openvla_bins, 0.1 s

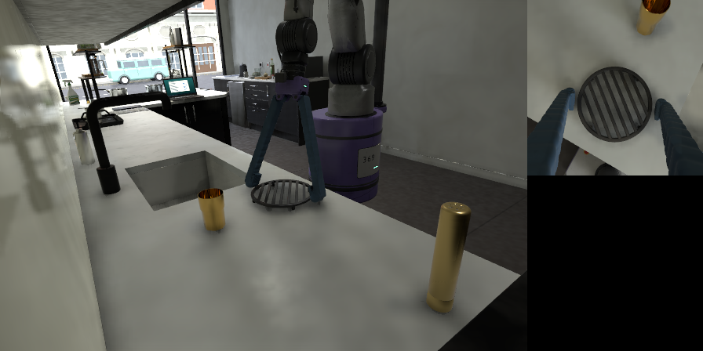R 54 41 879, -8 98 16, -81 -16 56, 190. Camera 383, -7 -93 -36

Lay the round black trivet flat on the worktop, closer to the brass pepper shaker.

128 128 128 128 128 128 255
